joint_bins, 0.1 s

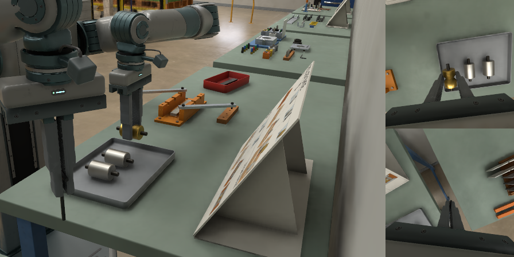R joints 111 44 -95 67 -80 105 -134, 693 -420 156, 0 0 -100, -39 -92 0, 4. L joints 104 11 -88 103 -77 91 -75, 507 -52 65, 1 0 -100, 21 -98 0, 37. Torso joints 545. Base. Camera 1110 -740 467, -48 78 -39, 84 54 5

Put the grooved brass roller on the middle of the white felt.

128 128 128 128 128 128 128 0 130 139 128 139 131 128 127 0 128 128 128 128
